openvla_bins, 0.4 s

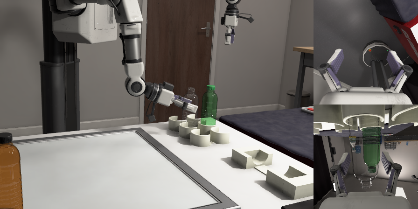R 124 5 1325, 91 33 25, -17 -25 95, 72. L 351 -292 1778, -4 97 25, -35 22 -91, 96. Camera 444, 4 -97 -25

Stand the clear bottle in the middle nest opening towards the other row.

98 93 112 127 129 127 254 128 128 128 128 128 128 255
